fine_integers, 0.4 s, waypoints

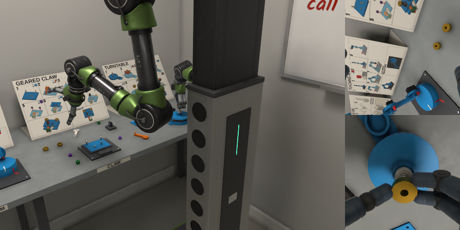R 410 -266 82, 0 0 -100, -90 43 0, 19, tips 0 -18 129, 12 17 130, -12 18 131. L 464 341 232, 80 21 -56, -54 -14 -83, 126, tips 0 75 145, 12 -74 147, -12 -74 147. Base. Camera -733 751 692, 70 -59 -39, -65 -76 -1
41012,-26643,8150,16795,-26538,-39,1889,0,-1832,12887,1151,1720,12991,-1151,1816,13054,46389,34116,23200,-17914,13809,-7345,12610,0,7518,14543,1152,-7406,14654,-1151,-7406,14654,0,0,0

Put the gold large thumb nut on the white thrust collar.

41019,-26831,7453,16794,-26534,13,441,0,-1334,12600,1152,1270,12814,-1152,1244,12775,46392,34131,23193,-17915,13807,-7347,12610,0,7519,14542,1151,-7410,14652,-1152,-7410,14652,-21,3,1
